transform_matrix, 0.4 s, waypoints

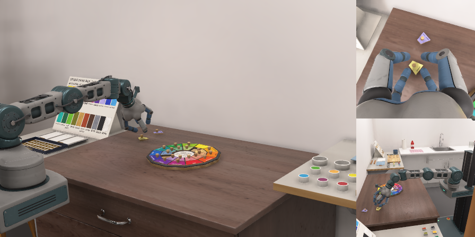R 826 182 918, 61 15 -78, -35 -83 -43, 43, tips 0 -31 158, 31 0 157, 0 31 158, -31 0 157. Base. Camera -853 -1314 1508, 77 59 -25, 60 -80 -5
matrix: 0.712 -0.346 0.612 0.826 -0.533 -0.833 0.150 0.182 0.457 -0.433 -0.777 0.918; gripper: 0.043; thumb: 0.000 -0.031 0.158; index: 0.031 0.000 0.157; middle: 0.000 0.031 0.158; ring: -0.031 0.000 0.157
base: 0.000 0.000 0.000

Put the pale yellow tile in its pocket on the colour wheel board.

matrix: 0.694 -0.362 0.622 0.829 -0.559 -0.816 0.148 0.188 0.454 -0.450 -0.769 0.912; gripper: 0.044; middle: 0.000 0.031 0.157
